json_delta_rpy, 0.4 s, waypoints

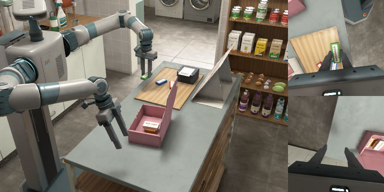R 629 -313 181, 35 0 -94, -2 100 0, 75. L 512 374 122, 0 0 -100, -97 25 0, 34. Base. Camera 1033 -1204 992, -28 81 -52, 95 31 -1

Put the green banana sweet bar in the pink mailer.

{"right": {"position": {"x": 0.3, "y": 0.3, "z": -0.1}}, "left": {"position": {"x": 28.3, "y": -63.0, "z": 13.6}, "rotation": {"roll": 0.1, "pitch": -0.2, "yaw": -21.5}, "grip": 0.19}}
